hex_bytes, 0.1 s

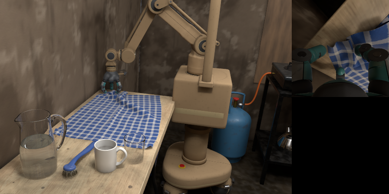R -195 566 1633, 0 100 -2, 8 -2 -100, 66, tips 0 -44 120, 38 22 120, -38 22 120. Camera 592, 1 35 94, 100 -4 0

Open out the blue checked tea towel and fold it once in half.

7FF80080B800800800809800800800800800800800800800
